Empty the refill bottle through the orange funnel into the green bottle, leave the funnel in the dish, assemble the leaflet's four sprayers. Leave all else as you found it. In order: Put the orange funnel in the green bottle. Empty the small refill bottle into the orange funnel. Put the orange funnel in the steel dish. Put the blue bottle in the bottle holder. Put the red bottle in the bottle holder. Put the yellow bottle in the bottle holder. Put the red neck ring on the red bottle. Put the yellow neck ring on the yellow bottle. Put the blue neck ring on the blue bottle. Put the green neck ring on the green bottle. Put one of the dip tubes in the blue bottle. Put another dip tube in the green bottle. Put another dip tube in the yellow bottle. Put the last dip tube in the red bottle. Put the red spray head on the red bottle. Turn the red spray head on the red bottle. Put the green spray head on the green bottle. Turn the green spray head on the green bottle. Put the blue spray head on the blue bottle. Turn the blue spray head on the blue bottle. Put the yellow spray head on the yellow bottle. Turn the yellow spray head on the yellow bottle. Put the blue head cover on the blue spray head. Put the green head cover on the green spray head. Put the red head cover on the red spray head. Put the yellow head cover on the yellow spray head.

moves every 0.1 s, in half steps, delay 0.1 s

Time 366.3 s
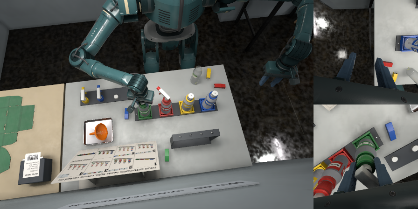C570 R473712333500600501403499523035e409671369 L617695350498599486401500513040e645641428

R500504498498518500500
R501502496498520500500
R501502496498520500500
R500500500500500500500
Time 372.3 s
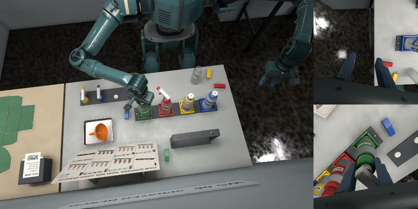C570 R473712333499600501407499538040e409671369 L617695350498599486401500513040e645641428

hold
hold
hold
hold
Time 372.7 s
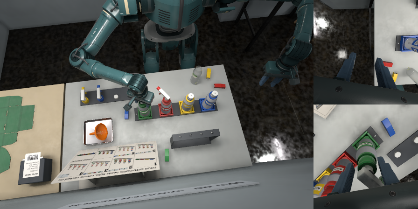C570 R473712333499600501407499538049e409671369 L617695350498599486401500513040e645641428

hold
hold
hold
hold
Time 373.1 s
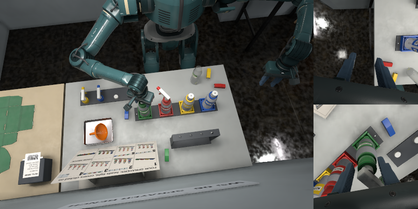C570 R473712333499600501407499538049e409671369 L617695350498599486401500513040e645641428

hold
hold
R500498500
R500494500
